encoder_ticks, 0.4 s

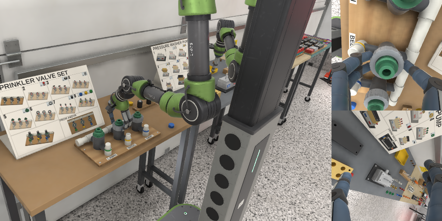R joints 41 -10 125 0 -110 0, 388 -486 259, 53 -46 -71, 53 -47 70, 126, tips 0 -75 146, 12 74 147, -12 74 147. L joints -4 -23 108 -11 -46 -163, 381 212 83, 0 0 -100, 99 13 0, 51, tips 0 36 145, 12 -32 147, -12 -33 147. Torso joints 840. Camera -433 893 792, 55 -67 -50, -73 -67 11
2512,1934,3472,2050,794,2051,126,0,-75,146,12,74,147,-12,74,147,1998,1792,3277,1925,1520,192,51,0,36,145,12,-32,147,-12,-33,147,840

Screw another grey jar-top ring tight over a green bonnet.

2512,1934,3472,2050,794,2051,126,0,-75,146,12,74,147,-12,74,147,1998,1791,3277,1926,1518,192,63,0,43,145,12,-40,147,-12,-40,147,840
